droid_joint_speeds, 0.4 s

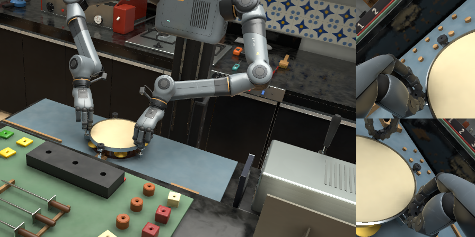R joints 25 72 -68 110 29 -23 39, 497 -232 75, 1 2 -100, 84 54 2, 10, tips 16 34 123, 25 59 124, 6 62 124, -13 40 64. L joints 36 32 -77 98 2 -66 83, 515 -1 76, 4 0 -100, -99 11 -4, 10, tips 17 -34 122, 25 -61 124, 6 -61 124, -13 -41 64. Torso joints 939. Base. Camera 1590 373 815, -85 -20 -48, -30 94 14

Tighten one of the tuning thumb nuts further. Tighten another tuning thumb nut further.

[-0.45, -0.27, 0.46, 0.06, -0.68, -0.59, 0.82, 1.00, 0.000, 0.000, 0.000, 0.000, 0.000, 0.000, 0.000, 0.000, 0.000, 0.000, 0.000, -0.011, 0.17, 0.25, -0.14, 0.07, 0.27, 0.58, -0.50, 1.00, -0.002, 0.006, 0.004, 0.000, -0.003, 0.002, 0.000, -0.004, 0.001, 0.000, 0.000, -0.010, -0.001, 0.000, 0.000, 0.000]
